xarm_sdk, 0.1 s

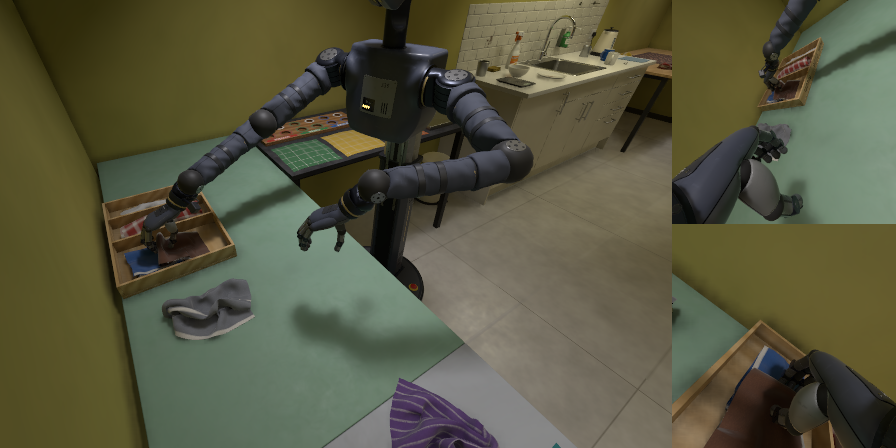R 790 -309 53, 13 -4 -99, 94 -32 14, 27, tips 15 26 124, 21 68 126, 4 68 125, -13 68 121, -27 70 109. L 579 155 178, 9 -3 -100, -45 89 -6, 60, tips 15 -9 124, 21 -84 125, 4 -85 125, -12 -85 122, -27 -87 109. Base. Camera 1059 566 732, -63 -48 -61, -62 78 2
right.set_servo_cartesian([789.8, -308.7, 52.6, 172.0, -0.2, 71.5])
right.set_gripper_position(237)
right.move_thumb(14.8, 25.9, 124.3)
right.move_index(20.9, 67.6, 125.6)
right.move_middle(3.6, 67.7, 125.2)
right.move_ring(-12.9, 67.7, 121.2)
right.move_little(-27.2, 69.9, 109.5)
left.set_servo_cartesian([578.8, 155.0, 177.8, -176.5, 3.7, -153.3])
left.set_gripper_position(532)
left.move_thumb(14.7, -9.3, 124.1)
left.move_index(21.2, -84.3, 125.1)
left.move_middle(4.1, -84.5, 125.5)
left.move_ring(-12.5, -85.0, 122.0)
left.move_little(-27.5, -86.7, 109.3)
base.move(0.0, 0.0, 0.0)

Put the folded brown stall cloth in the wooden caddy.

right.set_servo_cartesian([791.4, -309.2, 52.6, 171.5, -0.1, 71.5])
right.set_gripper_position(257)
right.move_thumb(14.9, 23.2, 124.4)
right.move_index(20.9, 70.1, 125.6)
right.move_middle(3.7, 70.1, 125.2)
right.move_ring(-12.9, 70.3, 121.2)
right.move_little(-27.1, 72.3, 109.4)
left.set_gripper_position(533)
left.move_thumb(14.8, -9.4, 124.1)
left.move_index(21.2, -83.7, 125.1)
left.move_middle(4.2, -84.7, 125.5)
left.move_ring(-12.4, -85.2, 122.0)
left.move_little(-27.8, -87.3, 109.4)
base.move(-0.2, 0.0, 0.0)
